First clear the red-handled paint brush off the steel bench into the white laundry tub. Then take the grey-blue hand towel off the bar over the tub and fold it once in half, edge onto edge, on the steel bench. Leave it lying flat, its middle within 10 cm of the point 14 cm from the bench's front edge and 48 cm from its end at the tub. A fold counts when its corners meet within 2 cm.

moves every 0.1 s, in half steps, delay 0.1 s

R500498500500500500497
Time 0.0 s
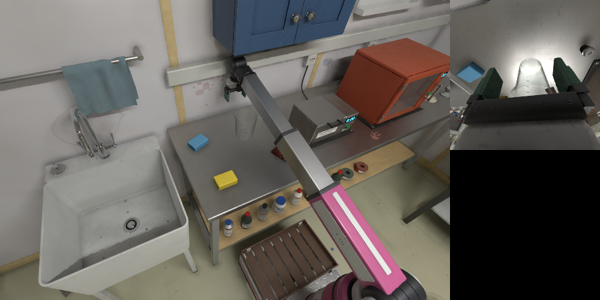C548 R518684510500600500590500543094e530643489

R512498486500498500500
R531496466502496501491
R556494443504494501500
R573494423506490502494
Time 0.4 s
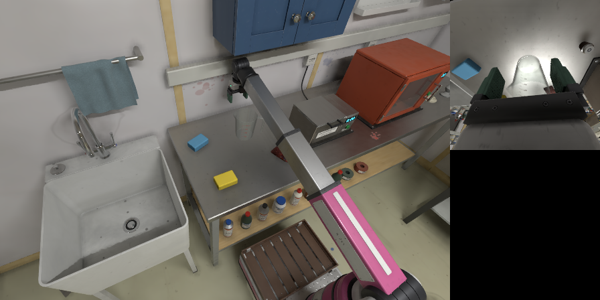C548 R524683503499600502589500545085e536642481

R584494411506490502500
R586494408509490502495
R588494409509490502500
R586494408506488502495
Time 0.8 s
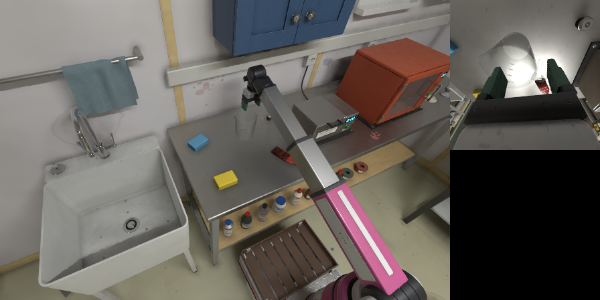C548 R542682484497600508585499552074e555643459

R585496409504488501500
R584500411506490500496
R585510412504490501500
R582516413503490500497
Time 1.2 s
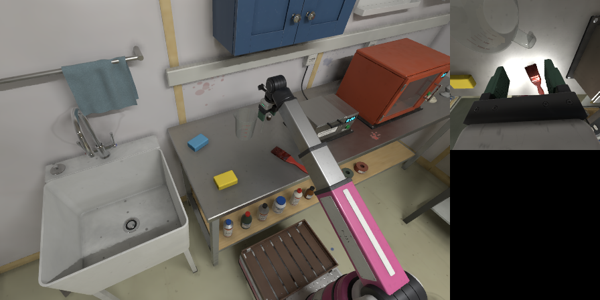C548 R560683465495599511581497559065e572644439

R580526416501492498500
R574536419501492498500
R572542422501492498500
R572546425500492497496
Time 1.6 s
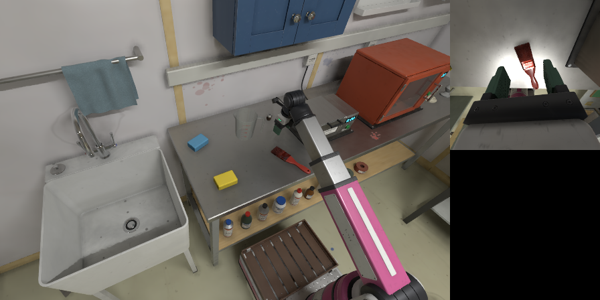C548 R576690448495599512577496564062e588652420

R572548425497494497500
R570550423497494497500
R570550423498492496500
R569550425498492496497
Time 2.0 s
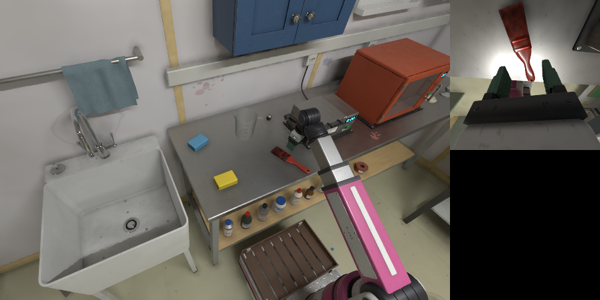C548 R592701431496599511573495568058e601662404

R560542436498494499500
R548532449498496499500
R530518468
R513508488
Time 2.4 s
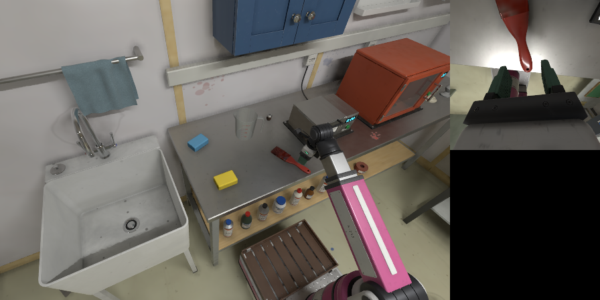C548 R602708420497599510571495570055e611669393

hold
R499498502
hold
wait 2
R499498502
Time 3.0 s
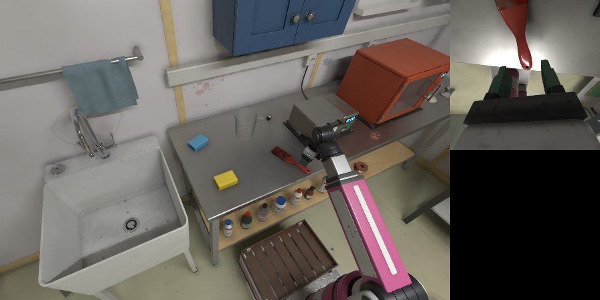C548 R602709420497599510571495570055e611670393

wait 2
R502500501
R504516498497498500500
R504534495494498498500
R504548493491500498500
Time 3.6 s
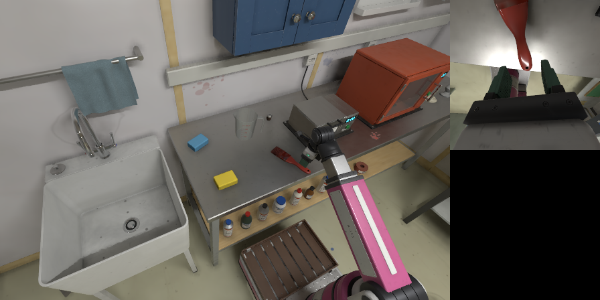C548 R603712420498600508571496571055e611673393

R506552492490500497500
R506550492490500497500
R505544494491498498500
R503530497
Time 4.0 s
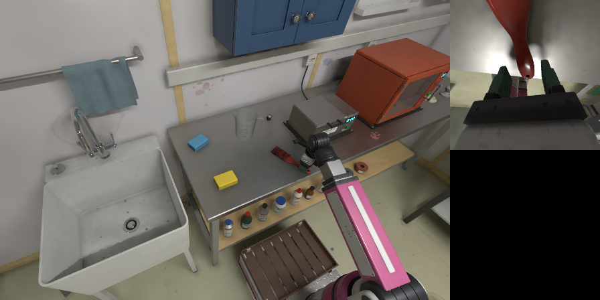C548 R604723418500600501570500571055e611682394

R501510498498500499500
R500500500
R500498500500500500460
R500498500500500500460
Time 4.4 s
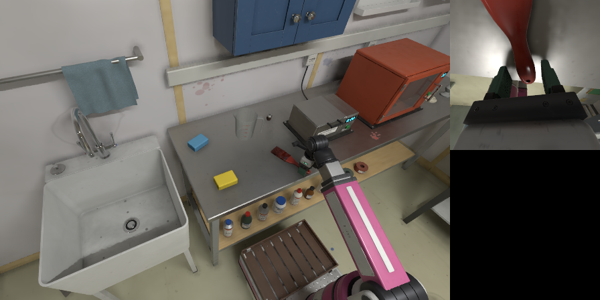C548 R604725418500600500570500571055e611683394

R500498500500500500460
R499498502500500500460
R500500503500500500490
R502498501500500500490
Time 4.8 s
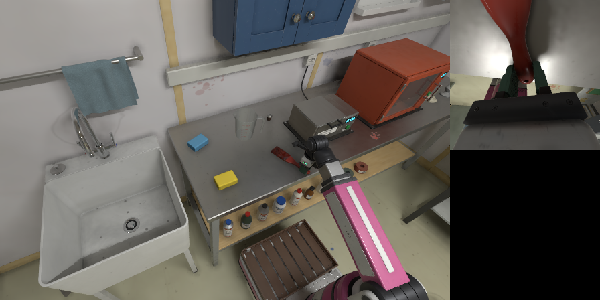C548 R604725418500600500570500571030e611683394

R500498500500500500490
hold
hold
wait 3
R500470503504500501500
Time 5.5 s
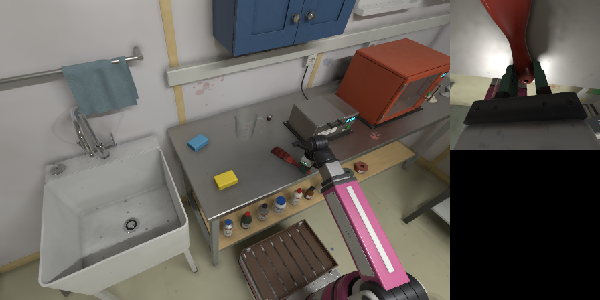C548 R604725418500600500570500571030e611683394

R499442504510500503500
R495418503515500505500
R486408504516500506500
R466402506516498506500
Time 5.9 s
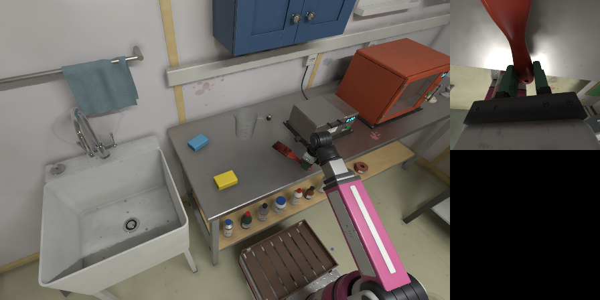C548 R604712418498600508570496571030e611670391

R444402507516496506500
R418408509513494506500
R397414510509492508500
R386420508508490506500
